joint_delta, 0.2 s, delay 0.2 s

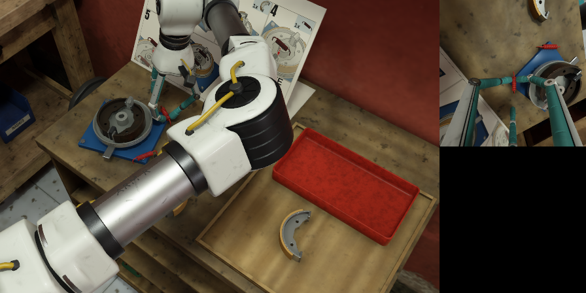R joints 110 30 -114 75 -66 78 105, 607 -92 24, -13 9 -99, -40 91 13, 57, tips 0 -8 197, 10 9 198, -72 42 200. Torso joints 255. Base. Camera 43 -523 858, 52 28 -81, 47 -88 0

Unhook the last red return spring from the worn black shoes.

R499499500498499499501485t500507498i494492497m500500500 B500500500
